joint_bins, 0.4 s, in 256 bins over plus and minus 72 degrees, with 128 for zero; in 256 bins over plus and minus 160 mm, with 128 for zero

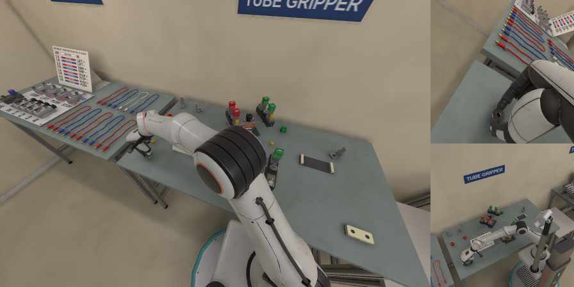R joints -67 35 82 12 34 -41, 301 706 26, 0 0 -100, 11 99 0, 12, tips 21 43 176, 22 88 178, 10 63 90, -14 60 80, -31 59 73. Torso joints 400. Base. Camera 13 188 643, 61 24 -76, 38 -93 0

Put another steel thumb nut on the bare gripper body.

130 120 132 127 133 125 0 128 128 128 128 128 128 128 129 128 128 128 128 128 128 128 128 128 128 128
